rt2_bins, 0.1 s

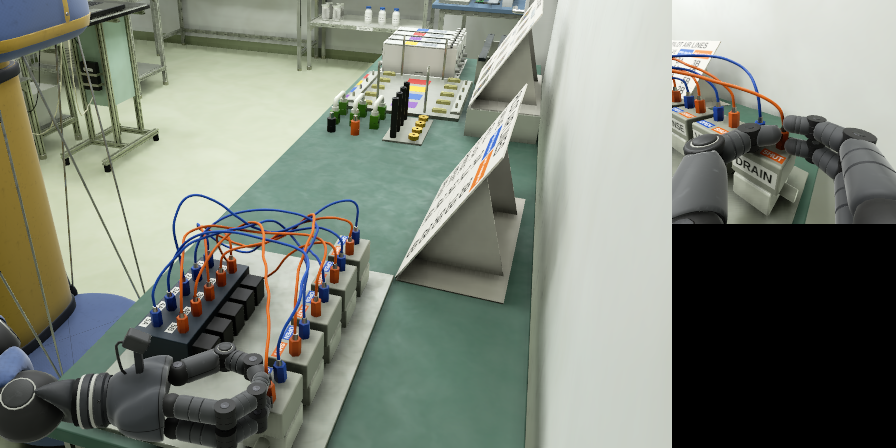R 975 -747 108, 92 40 -1, 40 -91 9, 2, tips 0 -15 160, 15 8 161, -15 12 162. Camera 1176 -1233 622, -22 84 -49, 97 26 2

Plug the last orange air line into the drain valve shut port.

0 128 128 128 128 128 128 234 128 121 131 128 134 130 128 135 130
